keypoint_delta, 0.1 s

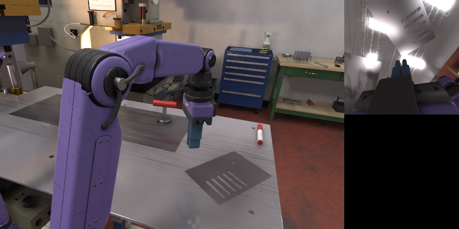R 69 314 504, 0 100 -1, 19 -1 -98, 6. Camera 408, 2 42 91, 100 -4 0

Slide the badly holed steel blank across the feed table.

R551526496503500495498500507
